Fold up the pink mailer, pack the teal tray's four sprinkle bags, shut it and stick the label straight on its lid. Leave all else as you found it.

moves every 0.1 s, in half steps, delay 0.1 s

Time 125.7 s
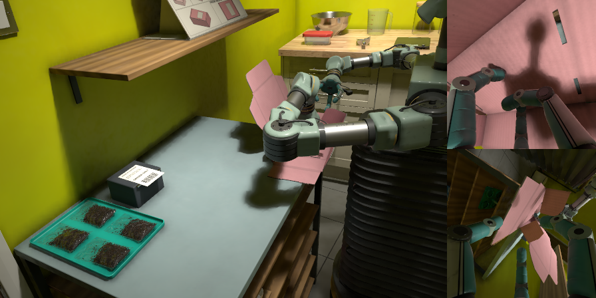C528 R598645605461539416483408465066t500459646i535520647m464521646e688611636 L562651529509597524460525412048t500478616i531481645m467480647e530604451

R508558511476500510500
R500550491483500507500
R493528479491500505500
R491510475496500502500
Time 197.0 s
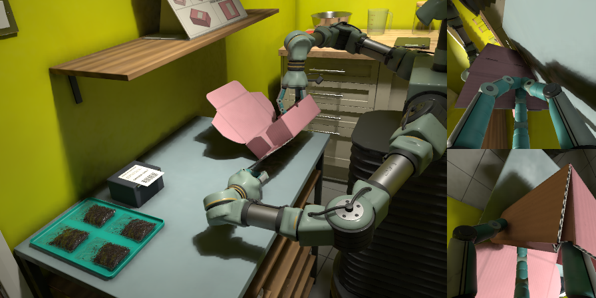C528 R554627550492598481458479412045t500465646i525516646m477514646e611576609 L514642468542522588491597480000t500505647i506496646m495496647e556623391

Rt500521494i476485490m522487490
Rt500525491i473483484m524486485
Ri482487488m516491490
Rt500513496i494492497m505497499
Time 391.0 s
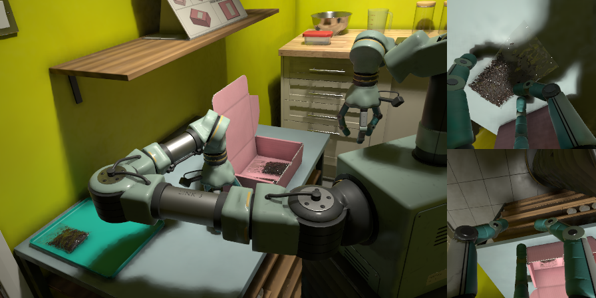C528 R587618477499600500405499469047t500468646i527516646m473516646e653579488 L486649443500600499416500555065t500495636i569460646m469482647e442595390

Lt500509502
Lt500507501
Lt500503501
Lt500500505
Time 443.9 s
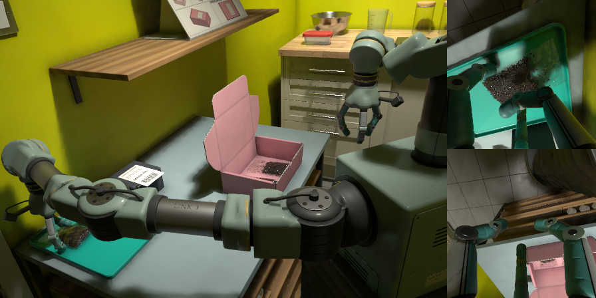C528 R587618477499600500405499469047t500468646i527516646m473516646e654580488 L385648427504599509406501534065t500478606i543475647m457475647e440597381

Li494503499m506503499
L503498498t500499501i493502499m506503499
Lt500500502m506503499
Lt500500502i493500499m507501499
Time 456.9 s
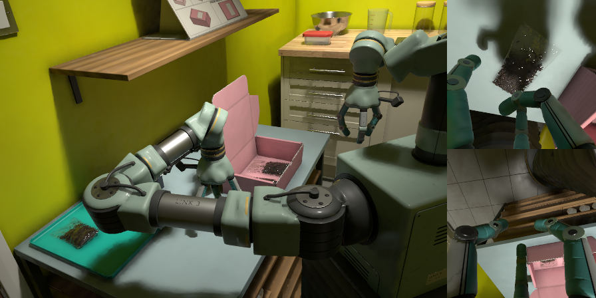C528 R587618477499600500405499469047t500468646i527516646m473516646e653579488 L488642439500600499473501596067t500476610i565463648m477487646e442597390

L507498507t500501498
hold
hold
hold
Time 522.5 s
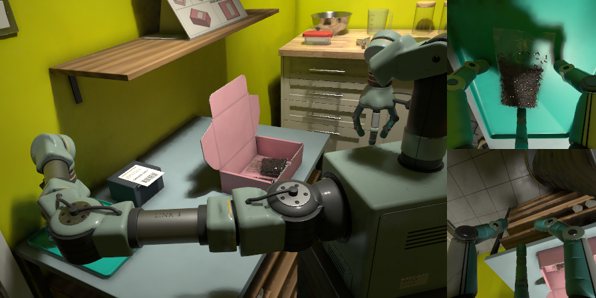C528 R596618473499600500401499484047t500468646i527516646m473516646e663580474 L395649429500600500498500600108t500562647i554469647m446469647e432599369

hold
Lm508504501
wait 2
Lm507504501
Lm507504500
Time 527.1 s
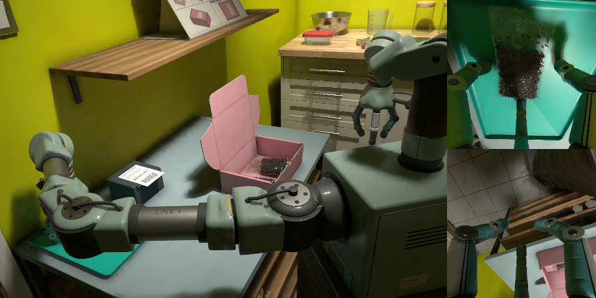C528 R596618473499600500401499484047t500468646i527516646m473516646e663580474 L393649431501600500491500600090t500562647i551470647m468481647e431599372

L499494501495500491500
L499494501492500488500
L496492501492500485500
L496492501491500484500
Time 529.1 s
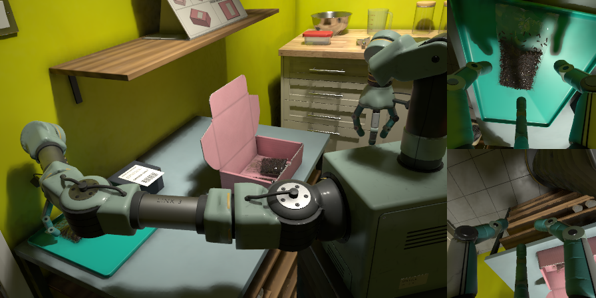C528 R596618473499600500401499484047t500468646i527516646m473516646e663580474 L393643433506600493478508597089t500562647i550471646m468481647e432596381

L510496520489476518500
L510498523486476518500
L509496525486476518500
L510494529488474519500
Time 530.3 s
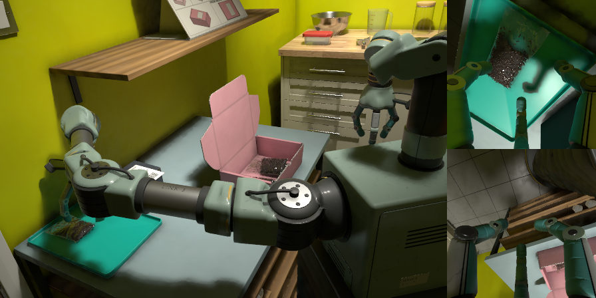C528 R596618473499600500401499484047t500468646i527516646m473516646e663580474 L395642442488597477447513584088t500562647i550471646m468481647e434593392

Lt500481500i503498501m503502500
Lt500485500i503498501
Lt500488499i503498500
L503496497t500492500i504498501
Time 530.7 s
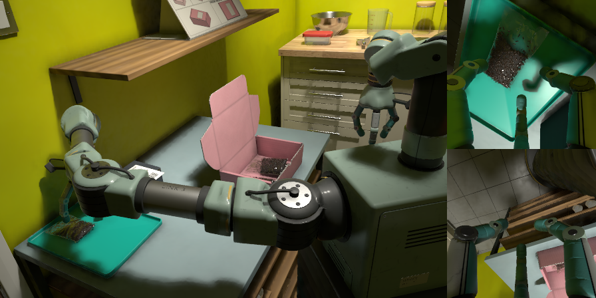C528 R596618473499600500401499484047t500468646i527516646m473516646e663580474 L395642443488597477448513584073t500538647i556468647m472484647e434593393

Lt500496500i504498500
Li504498500
Li504497500
Li504498500
Li504498500
Li504498500
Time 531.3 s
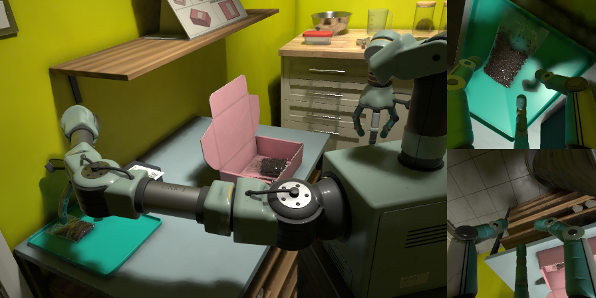C528 R596618473499600500401499484047t500468646i527516646m473516646e663580474 L395642443488597477448513584076t500532647i564463648m472484647e434593392

Li504497499
Li504497499
L501504499i505497499
L501510499i504498499e501498510
L500520497i503498499
L497522497
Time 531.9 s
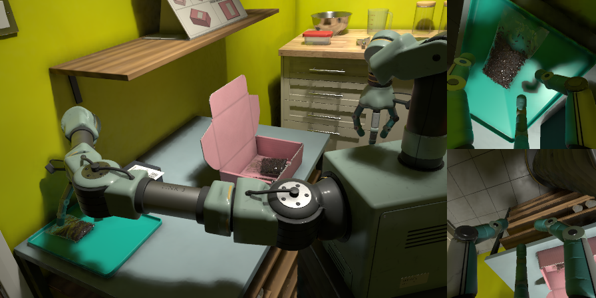C528 R596618473499600500401499484047t500468646i527516646m473516646e663580474 L395644443488597477448513584081t500532647i571459646m472484647e434593392

L497520494500500500500
L496512490
L498504489
L498498486
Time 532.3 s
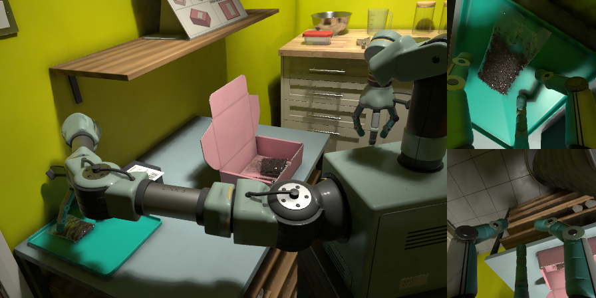C528 R596618473499600500401499484047t500468646i527516646m473516646e663580474 L394648442488597477448513584082t500532647i573458646m472484647e434595392

L498498480
L496498474
L496500471m500500499
L497500473t500500499m500499499
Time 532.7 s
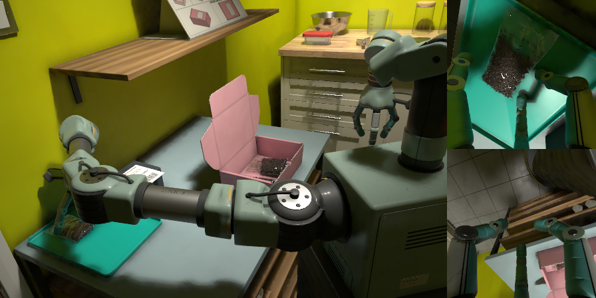C528 R596618473499600500401499484047t500468646i527516646m473516646e663580474 L394648439488597477448513584082t500532647i573458646m472484647e433595389

L497498473
L497496473t500501500
L496496471m500500501
L497496470t500501501
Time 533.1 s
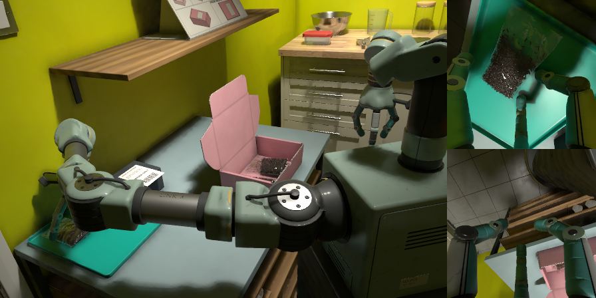C528 R596618473499600500401499484047t500468646i527516646m473516646e663580474 L392648434488597477448513584083t500532646i573458646m472483646e432596384

L499496474t500500501
L500496482t500499501m500501500
L499498490t500498501
Lt500498500
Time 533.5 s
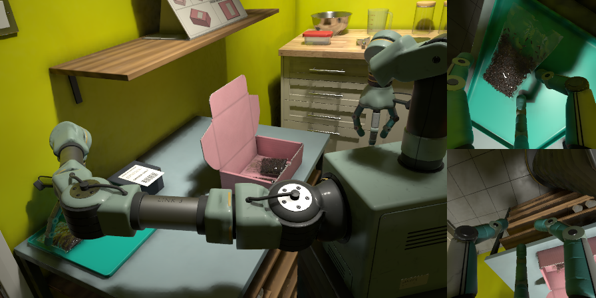C528 R596618473499600500401499484047t500468646i527516646m473516646e663580474 L392648430488597478448513584083t500532647i573458646m472484647e432596381

hold
Lt500500499
Lt500501499
L503496497499500501500t500502499
L502496496494500503500t500503499m500499500
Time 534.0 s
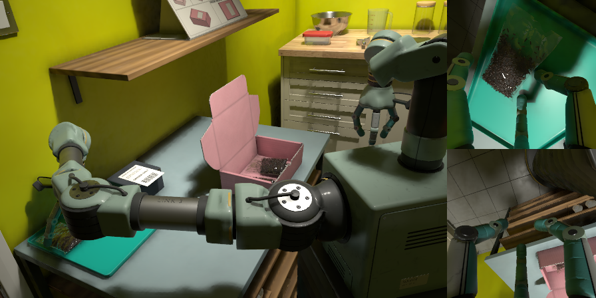C528 R596618473499600500401499484047t500468646i527516646m473516646e663580474 L392648430488597477448513584082t500531646i573458646m472485646e432596381

L500494497490500507500t500501500m499498500
L500494497482500510500t500500501m499498501
L500492497475500514500t500499501m499498501e507482537
L502492496471500515500
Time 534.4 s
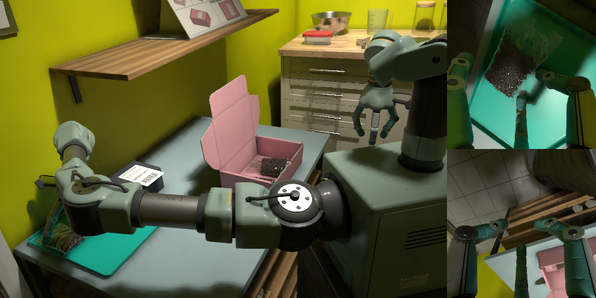C528 R596618473499600500401499484047t500468646i527516646m473516646e663580474 L391648429484594470447517583083t500533646i573458646m472483647e432596383

L502490496469500517500t500498501m500500501e510474547
L500490497471500515500t500499500m500501500
L500490497472500517500m501502499
L500492497474500516500t500501500e513482550
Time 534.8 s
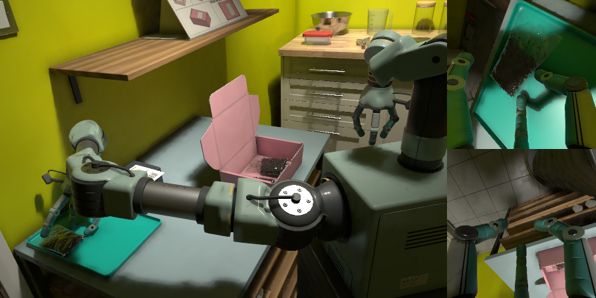C528 R596618473499600500401499484047t500468646i527516646m473516646e663580474 L391646429475585453445527579083t500531647i573458646m471483647e434592390

L502494496475500514500m502502498
L500492497484500509500m503501498
Lm502500499
L503496497m500499501
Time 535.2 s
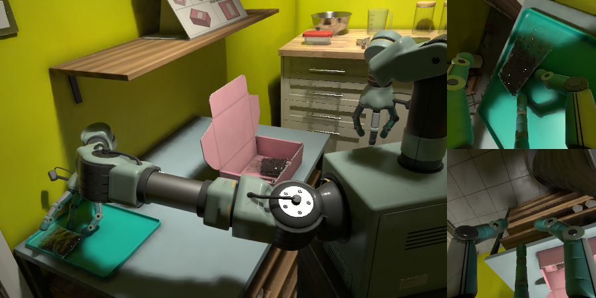C528 R596618473499600500401499484047t500468646i527516646m473516646e663580474 L390645428469576443442533575081t500532647i573458646m474485645e436589397

Lm499499502
Lm498498502
L503496497m497497502
L502492496499500501500m499499501
L502486496497500503500m500500499
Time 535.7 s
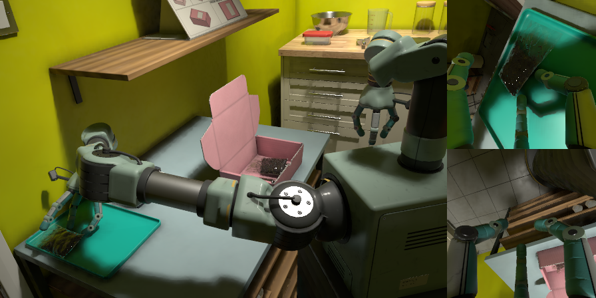C528 R596618473499600500401499484047t500468646i527516646m473516646e663580474 L390645428469576443442533575084t500532647i573458646m471483648e436589397

L502480493494500503500m501501499
L500476492494500503500
L498476491494500503500
L496476490496500504500
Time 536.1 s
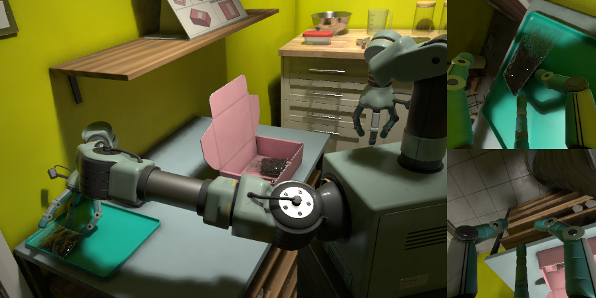C528 R596618473499600500401499484047t500468646i527516646m473516646e663580474 L390643427468573440442535574083t500532647i573458646m471484647e436587397

L495476488
L495476488
L495478486
L498482486
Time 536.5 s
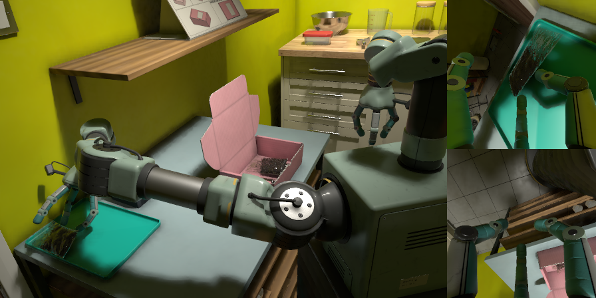C528 R596618473499600500401499484047t500468646i527516646m473516646e663580474 L388639425467572439441535573083t500532647i573458646m471484647e436585396

L498486486
L499488487
L499490490
hold
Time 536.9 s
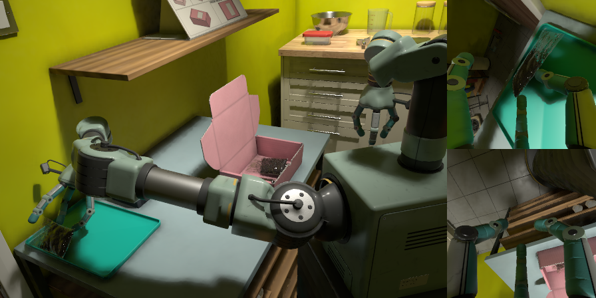C528 R596618473499600500401499484047t500468646i527516646m473516646e663580474 L388637423467572439441535573083t500532647i573458646m471484647e436584395

hold
hold
L500502497
L499506496
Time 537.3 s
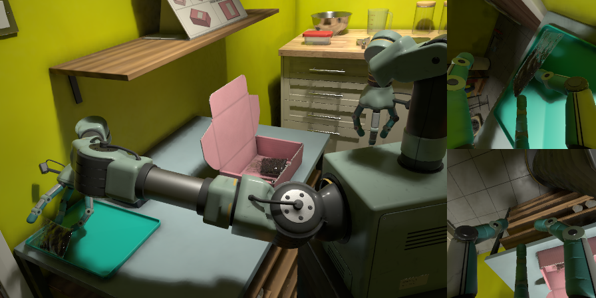C528 R596618473499600500401499484047t500468646i527516646m473516646e663580474 L387637423467572439441535573083t500532647i573458646m471484647e436584394

L495510494501500499500
L492512494
L490514495
L490514495501500499500
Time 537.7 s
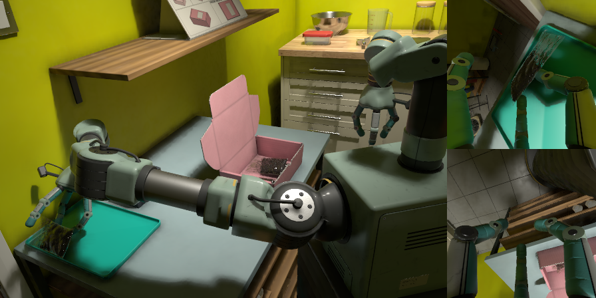C528 R596618473499600500401499484047t500468646i527516646m473516646e663580474 L386639422467572439442535573083t500532647i573458646m471484647e435586394

L490514495
L490514492
L495512491
L496508493m501500500
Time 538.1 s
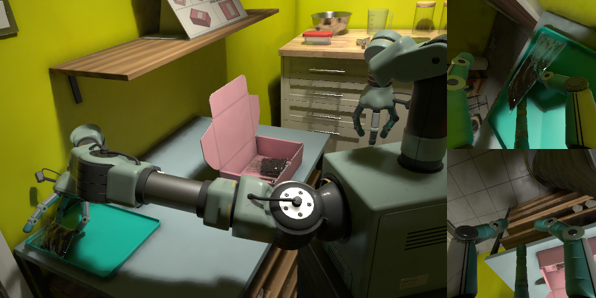C528 R596618473499600500401499484047t500468646i527516646m473516646e663580474 L384643422468573440442535573083t500532647i573458646m471484647e435588395

L499504496m502500499
L500500497501500501500m503500499
Lm503500499
L503496497m501500500
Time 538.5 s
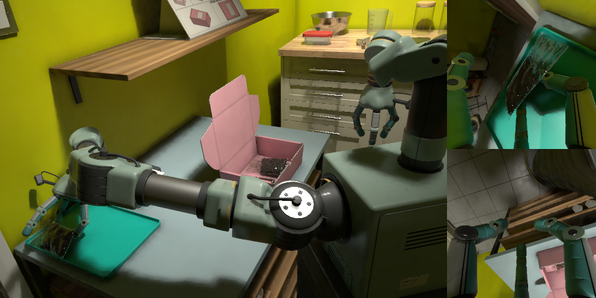C528 R596618473499600500401499484047t500468646i527516646m473516646e663580474 L383644421468573440442535573082t500532647i573458646m473484646e435589394

hold
Li499501500m499500500
Li493505503
Li488508505
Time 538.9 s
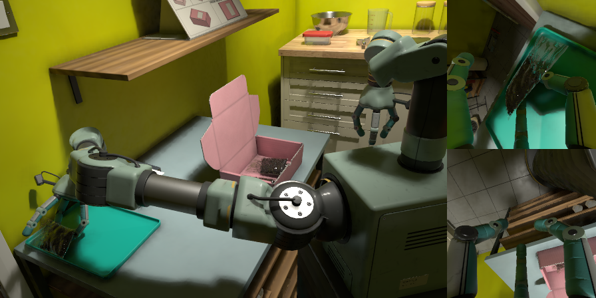C528 R596618473499600500401499484047t500468646i527516646m473516646e663580474 L383644421467573440442534574081t500532647i571459646m473484646e435589394

Li487507504
Li487507504
Li487507503
Li487508502
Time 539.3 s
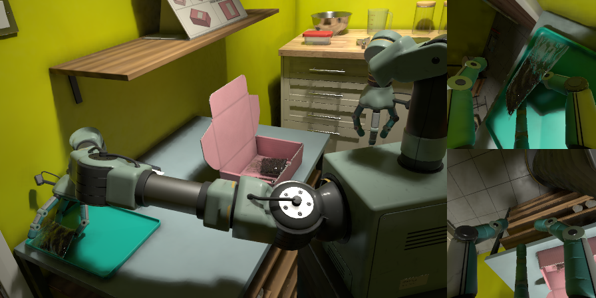C528 R596618473499600500401499484047t500468646i527516646m473516646e663580474 L383644421467573440442534574069t500532647i555468652m472484646e435589394

Li487508501
Li487508500
Li487507500
Li487507499
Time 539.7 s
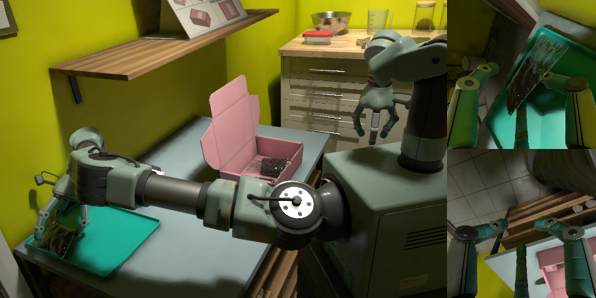C528 R596618473499600500401499484047t500468646i527516646m473516646e663580474 L383644421467573440442534574058t500532647i541477653m472484646e435589394

Li487507498
Li488507498
Li489506498
Li490506498
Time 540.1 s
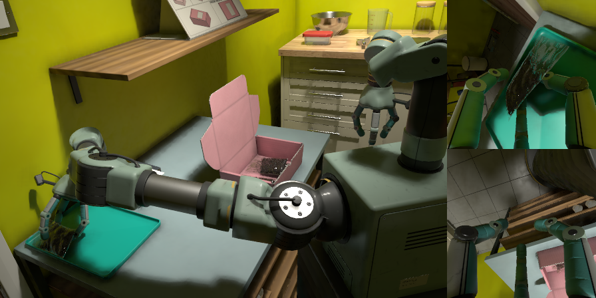C528 R596618473499600500401499484047t500468646i527516646m473516646e663580474 L383644421467573440442534574046t500532647i525485651m472484646e435589394

Li491506498
Li491505498
Li491505497
Li493504498
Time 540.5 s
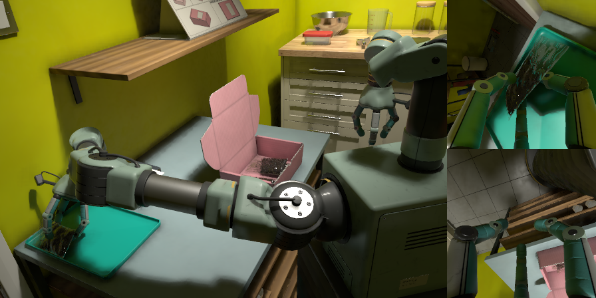C528 R596618473499600500401499484047t500468646i527516646m473516646e663580474 L383644421467573440442534574038t500532647i514492649m472484646e435589394

hold
Li495503498
Li493504498m501499501
Li492505496m502499501
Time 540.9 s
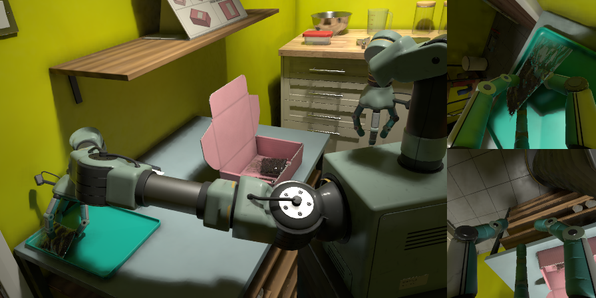C528 R596618473499600500401499484047t500468646i527516646m473516646e663580474 L383644421467573440442534574035t500532647i510494647m471484647e435589394

Lt500499499i489506494m504498501
Li489506494m505498500
Lt500498498m507497499
Lm507497498
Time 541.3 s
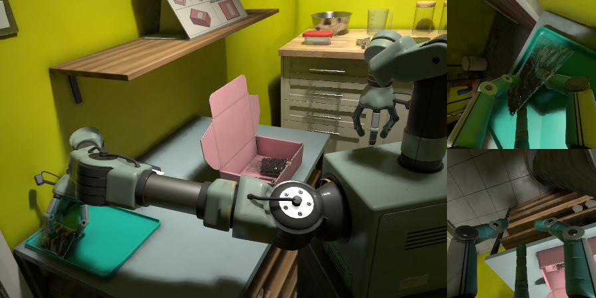C528 R596618473499600500401499484047t500468646i527516646m473516646e663580474 L383644421467573440442534574034t500533647i509495647m471484648e435589394

Lt500497499m507496498
Lt500496500m506496498
Lm506496498
hold
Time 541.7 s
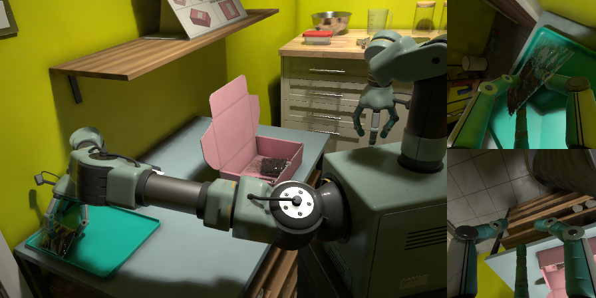C528 R596618473499600500401499484047t500468646i527516646m473516646e663580474 L383644421467573440442534574033t500531646i509495647m472483647e435589394

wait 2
L504492499
L506488500
L508480503
L512474505501500499500
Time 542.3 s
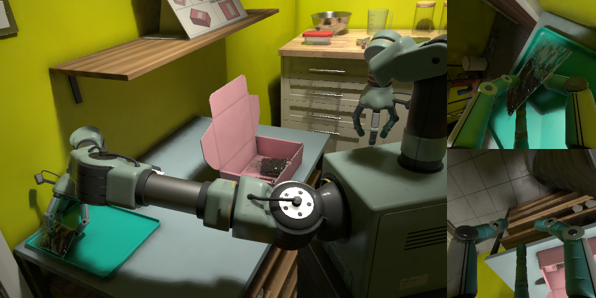C528 R596618473499600500401499484047t500468646i527516646m473516646e663580474 L383643421467573440442534574033t500531646i509494648m472483646e435589394

L514472506503500497500
L514472504504500499500
L515472502506500497500
L514474501
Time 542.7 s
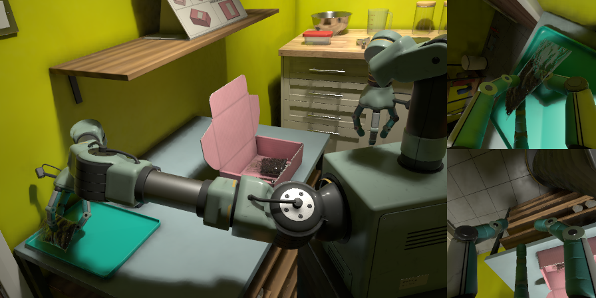C528 R596618473499600500401499484047t500468646i527516646m473516646e663580474 L386639423468574441442534574033t500531646i509494648m473482646e435586394

L515478502503500497500
L513482502503500497500
hold
hold
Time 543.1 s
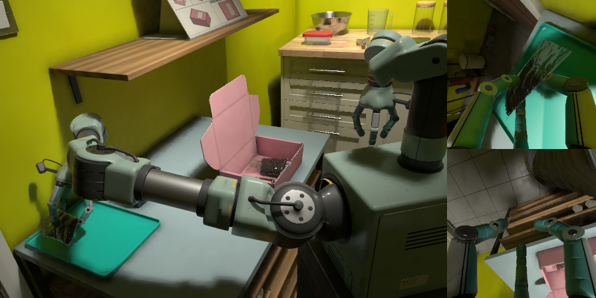C528 R596618473499600500401499484047t500468646i527516646m473516646e663580474 L388636423469576443443533575033t500531646i509494648m473482646e435584392

hold
L508492503504504499500
L514486509509508495500
L523480514516514488500
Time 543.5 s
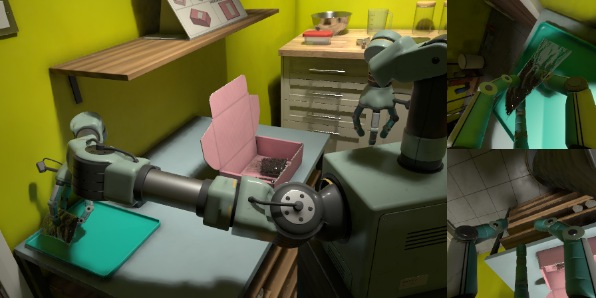C528 R596618473499600500401499484047t500468646i527516646m473516646e663580474 L388636424469578445444532576033t500531646i509494648m473482646e435584392

L529476514521518484500
L535476515525522483500
L539476516525522483500
L542478514525522483500
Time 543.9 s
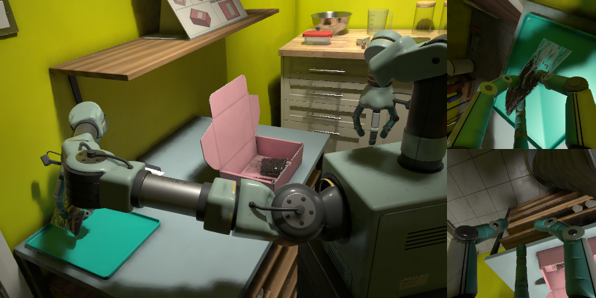C528 R596618473499600500401499484047t500468646i527516646m473516646e663580474 L393633428471587459456526586033t500531646i509494648m473482646e434583386

L542480511524524481500
L546482510518528487500
L549482510512532492500
L555480510506534497500
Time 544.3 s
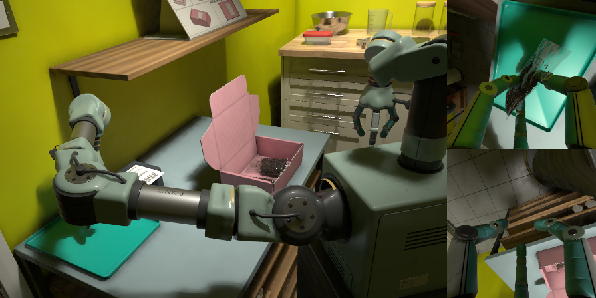C528 R596618473499600500401499484047t500468646i527516646m473516646e663580474 L401630431475594475473518595033t500531646i509494648m473482646e433586378

L559480509503536500500
L565480503501536501500
L568478501501538501500
L572478500503538500500
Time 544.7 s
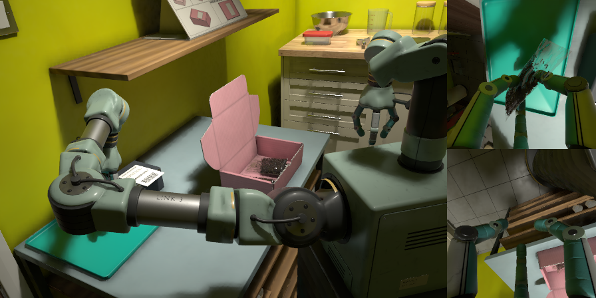C528 R596618473499600500401499484047t500468646i527516646m473516646e663580474 L413627433469594485498516599033t500531646i509494648m473482646e433587373

L575480497503538500500
L577480496503538500500
L578482494503538500500
L580484490501536501500
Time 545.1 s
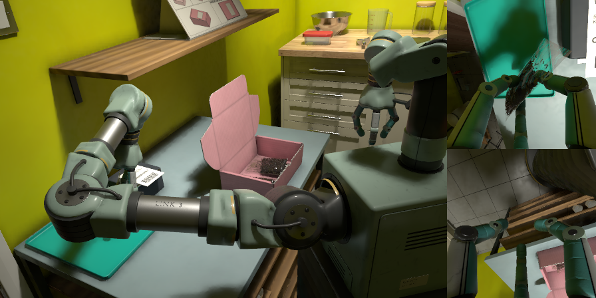C528 R596618473499600500401499484047t500468646i527516646m473516646e663580474 L425624433466594493519514597033t500531646i509494648m473482646e433588370

L580488487503536503500
L582490483503536503500
L582494483503536503500
L572494484501532504500
